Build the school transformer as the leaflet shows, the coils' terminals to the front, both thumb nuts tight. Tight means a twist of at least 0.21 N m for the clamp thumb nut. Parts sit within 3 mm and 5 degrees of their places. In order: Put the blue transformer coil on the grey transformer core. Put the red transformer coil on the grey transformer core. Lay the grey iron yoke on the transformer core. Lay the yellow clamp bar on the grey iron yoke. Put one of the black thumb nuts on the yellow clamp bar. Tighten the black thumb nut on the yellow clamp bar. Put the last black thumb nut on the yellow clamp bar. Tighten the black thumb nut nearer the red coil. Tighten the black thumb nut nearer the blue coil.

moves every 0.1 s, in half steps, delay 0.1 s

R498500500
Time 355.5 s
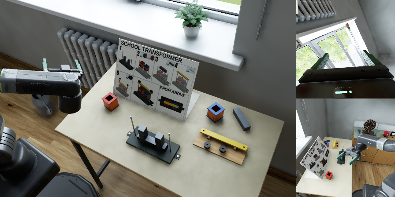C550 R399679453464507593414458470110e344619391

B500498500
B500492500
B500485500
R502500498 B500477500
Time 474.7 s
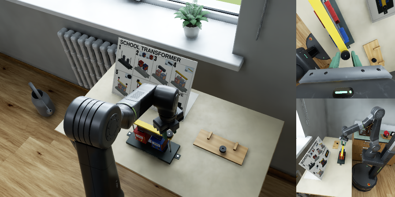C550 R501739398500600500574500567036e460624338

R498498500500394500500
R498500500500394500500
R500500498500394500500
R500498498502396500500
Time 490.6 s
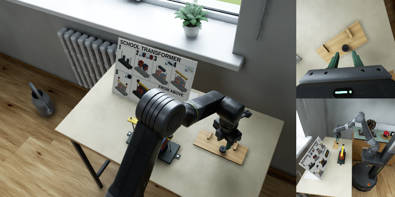C550 R558763397499600500556500417041e498646357

R500522500500490500500
hold
hold
hold
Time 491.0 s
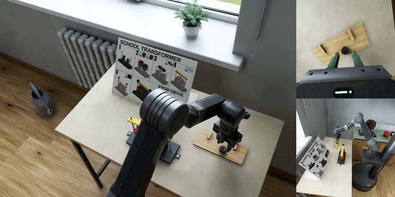C550 R558766397499600500560501420041e499648359

hold
R500514500500500498500
R500528502
R498530502
R498524500
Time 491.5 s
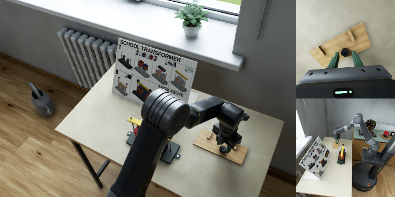C550 R558771398500600500560500420041e500650360

R498520500
R498518500
hold
R498502498
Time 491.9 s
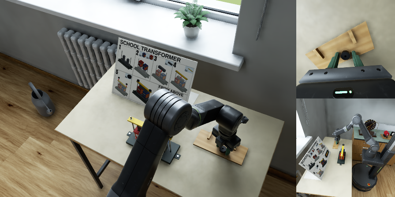C550 R558775398500600500560500420041e501652362

R498500498500500500460
hold
R498498500
hold
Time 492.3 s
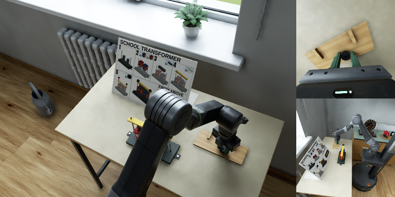C550 R558775398500600500560500420029e501652362

R498496500
R498484500
R498468500
R498452500
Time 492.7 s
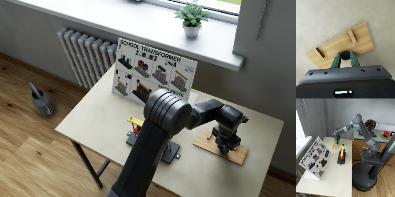C550 R558773398500600500560500420028e501651361

R500444500
R498452500
R498466500
R498482500
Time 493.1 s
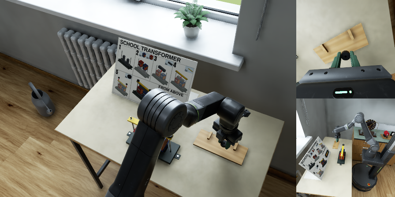C550 R558763398500600500560500420028e497646358

hold
hold
hold
R481490502500496500500
R461480508500488500500
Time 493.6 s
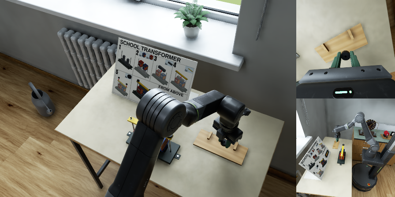C550 R556761398499600500561500420028e496645357

R450472512500476498500
R448472511500468500500
R446472511500464500500
R446472513500464500500
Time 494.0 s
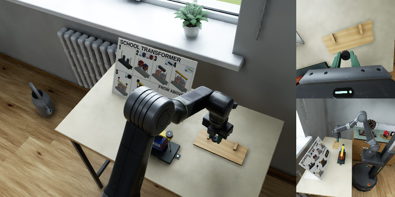C550 R545755401500600500577500436028e488639355

R446472513500462500500
R444472512500462502500
R444470510500462502500
R446472511500462500500
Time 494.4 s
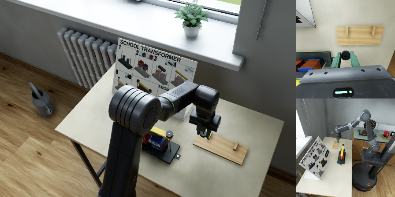C550 R533749404500600500592500461028e479635353

R446472513500464500500
R446472513500464500500
R446472511500462500500
R446472511500462500500
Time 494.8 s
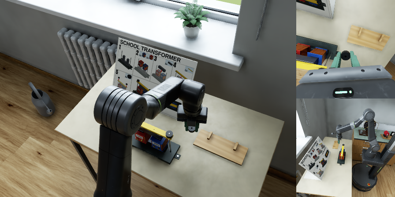C550 R521743407501600500599499489028e472631349

R446472513500462502500
R446472513500462502500
R446472511500462500500
R446472511500464500500
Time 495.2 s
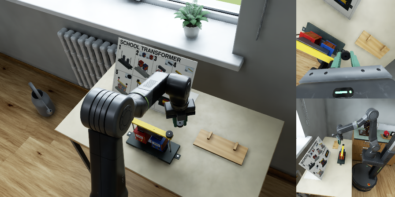C550 R511738410500600499599500514028e467629347

R446472511500464500500
R446472511502462500500
R446472511500462502500
R446472511500462502500
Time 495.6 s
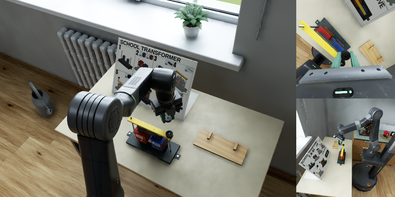C550 R498731413500600500589500545028e459626343

R446476513500462500500
R446478513500464500500
R444480512500464500500
R444484512500462500500
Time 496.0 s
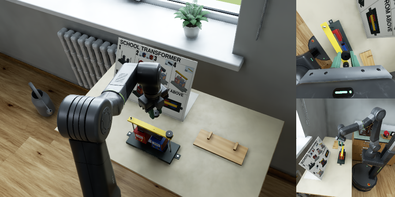C550 R486726416501600499573500569028e454625340

R444490512500462502500
R442494512502462502500
R442496512502462500500
R442496512500464500500
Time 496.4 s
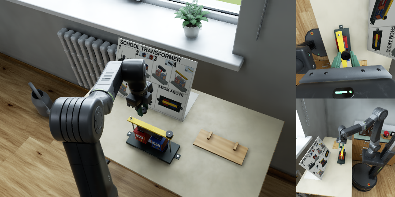C550 R475725419501600500552500585028e451624340

R444500512500464500500
R450504512500468500500
R466514507500478502500
R481522502500486502500
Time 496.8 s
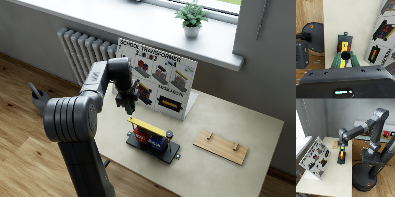C550 R463725422501600500529500596028e447625341

R494516501
R498504500
hold
hold
hold
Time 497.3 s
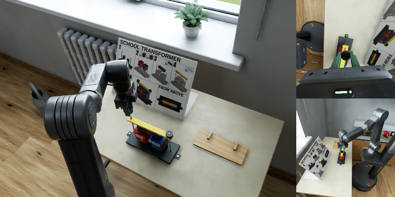C550 R461728422500600499525500597028e447625343

hold
R501498496
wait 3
R500516498
R501532496
R501530496
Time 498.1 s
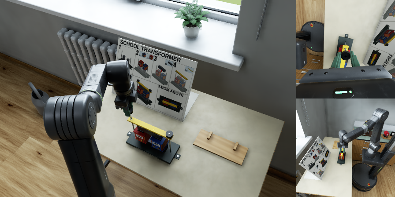C550 R461731422500600499525500597028e447626344

R500520498502498500500
R500512498502488500500
R500506498500476500500
R500504498500472500500
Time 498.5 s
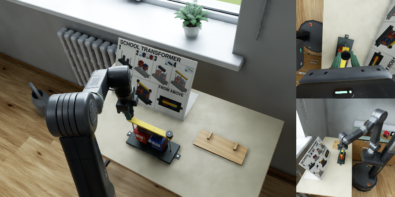C550 R461735422500600500521500598028e447626345

R500502498500472498500
R501502496500472500500
R501502496502472500500
R500502498502472500500
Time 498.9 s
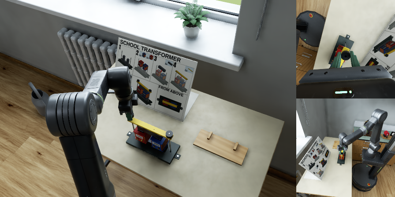C550 R461736422500600500497500600028e447626346

R500502498500474500500
R500502500500484500500
R500500500500494500500
R500498498
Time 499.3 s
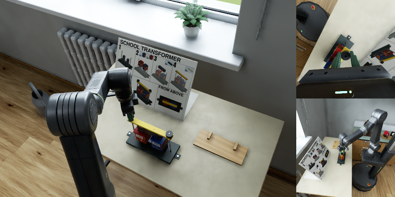C550 R461737422500600500482500598028e447627346

hold
R500500498
R500506498
R500512498
R501512496
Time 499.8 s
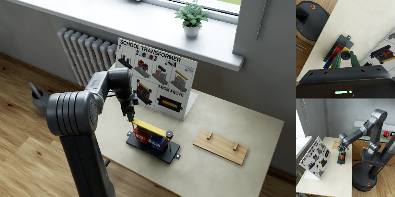C550 R461737422501600500482500598028e447627346

R501508496500504500500
R500504498500532500500
R502502498502566500500
R502502498502588500500
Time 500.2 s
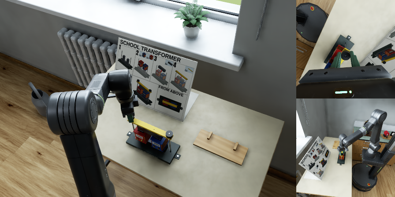C550 R461739422501600500492500600028e447627347

R502502498500600500500
R500502498500606500500
R500502498502606500500
R500502498502606500500
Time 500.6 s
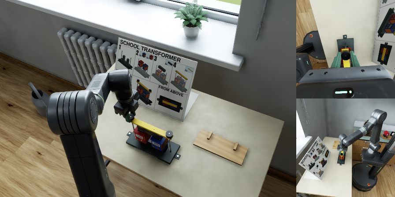C550 R461739422501600500560499580028e447627347

R500502498500608500500
R500502498500608500500
R500502498500606500500
R500502498502606502500
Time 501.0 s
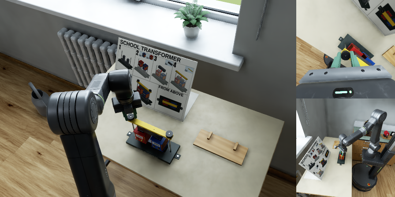C550 R462739422501600501600499502028e447627348

R500502498502606502500
R500502498500606500500
R500502498500606500500
R500502498502606500500
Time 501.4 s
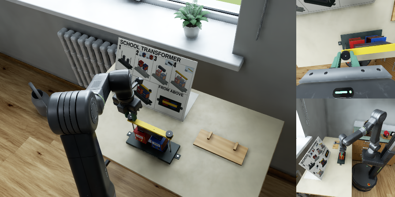C550 R462739422501600500578500437028e447627348

R500502498502608500500
R500502498502608502500
R500502498502606502500
R500502498502606500500
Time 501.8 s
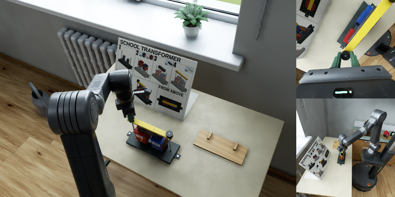C550 R462739422501600500498500400027e447627348

R500502498502606500500
R500502498502606500500
R500500498502604500500
R500500498502596500500
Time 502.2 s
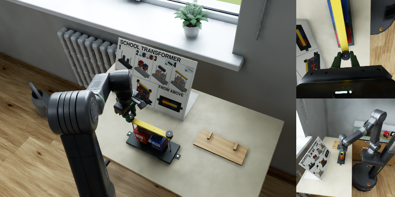C550 R462739422500600500427500432027e447627348

R500500500502580500500
R500500500502546500500
hold
R500500500502502500500
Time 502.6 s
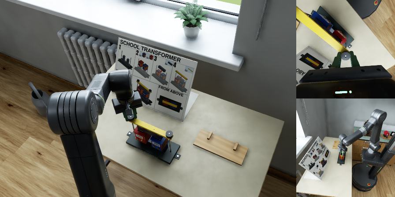C550 R462739422500600500404500473027e447627348

hold
R500500500502500500514
R500500500502500500509
hold
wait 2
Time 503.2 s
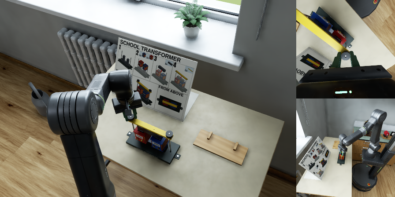C550 R462739422500600500404500473036e447627347

hold
R501500496500494500500
R501500496500466500500
R500498498500434500500
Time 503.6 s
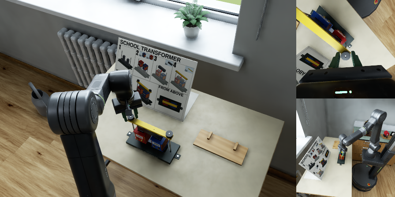C550 R462740422500600501407500463036e447627347

R500498498500412500500
R500498498500400498500
R500498498500394498500
R500498498498394500500
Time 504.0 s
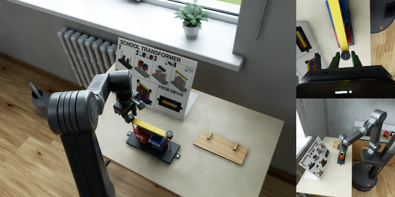C550 R462739422501600501447501415036e447627347

R500500498498394500500
R500500498500394500500
R500498498500394500500
R500498498500394500500
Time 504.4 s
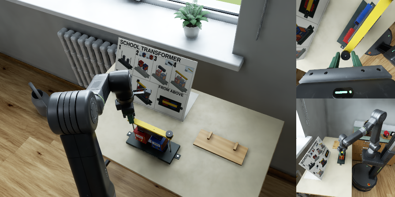C550 R462739422501600501535500406036e447627347

R500498498500394500500
R500498498498394500500
R500498498498394500500
R500500498500394500500
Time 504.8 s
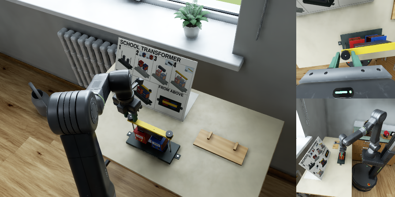C550 R462739422500600500588500452036e447627347

R500498498500394500500
R500498498500394500500
R500498498500394500500
R501500496500394500500
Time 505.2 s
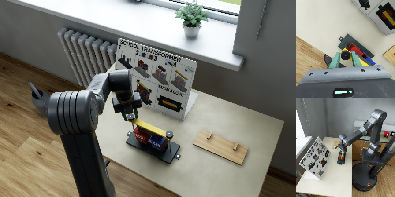C550 R462739422500600500592500540036e447627347

R500498498500394498500
R500498498500394498500
R500498498500392500500
R500498498500392500500
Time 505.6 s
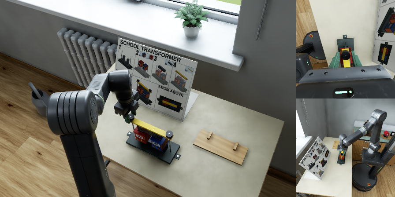C550 R462739422500600501533499594036e447627347

R500500498500394500500
R500500498500394500500
R502498498500394500500
R500498498500396498500
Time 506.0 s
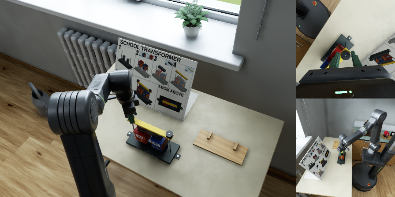C550 R462739422500600500454500589036e447627347

R500498498500406498500
R500498498500420500500
R500498498500454500500
R500500498500486500500
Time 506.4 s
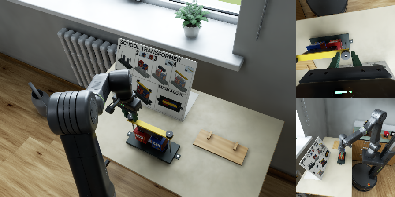C550 R462739422500600501414500551036e447627347

R500500498500498500500
R500498498500500500464
hold
hold
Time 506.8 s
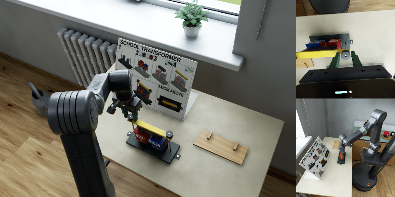C550 R462739422501600500413500549028e447627347

hold
R500500498500506500500
R500500498500534500500
R500500498500566500500
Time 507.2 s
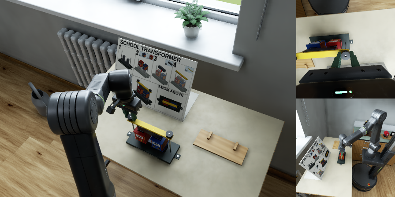C550 R462739422501600500419500559027e447627347

R500500498502588500500
R500500498502600500500
R500500498502606500500
R500500498502606500500
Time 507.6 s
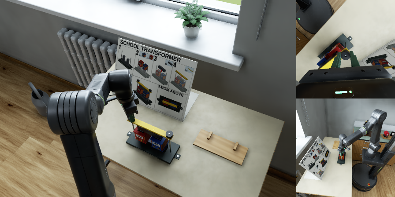C550 R462739422501600500479500598027e447627348

R500500498502606500500
R500500498502606500500
R500500498502606500500
R500500498502608500500
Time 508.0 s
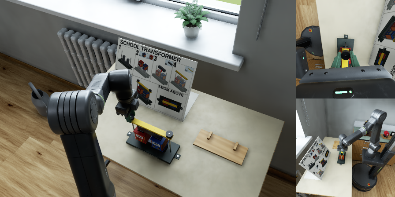C550 R462739422500600500557500582027e447627348

R500500498502608500500
R500500498502606500500
R500500498502606498500
R500500498502606498500
